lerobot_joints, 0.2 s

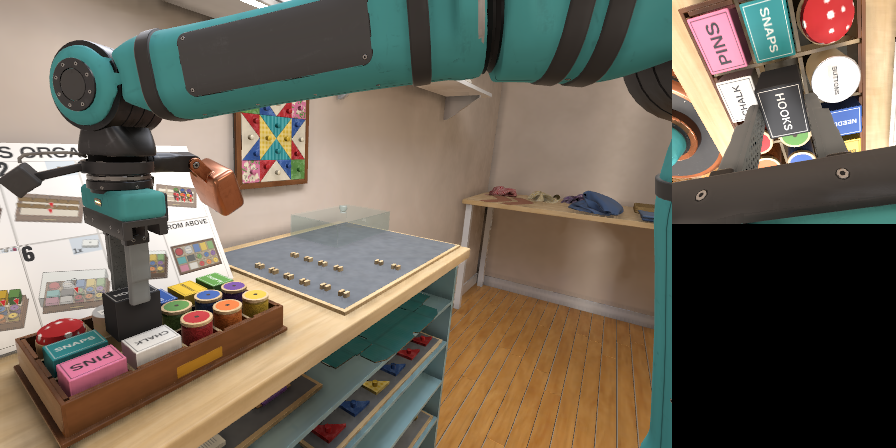R joints -4 5 94 0 80 115, 709 41 956, 0 0 -100, 93 -37 0, 38. Camera 365 355 1136, 27 -94 -22, -96 -28 4
{"j1.pos": -3.6, "j2.pos": 5.0, "j3.pos": 94.4, "j4.pos": 0.0, "j5.pos": 80.2, "j6.pos": 115.4, "grip.pos": 34}

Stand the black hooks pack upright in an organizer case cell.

{"j1.pos": -3.6, "j2.pos": 5.2, "j3.pos": 94.7, "j4.pos": 0.0, "j5.pos": 79.8, "j6.pos": 115.4, "grip.pos": 30}
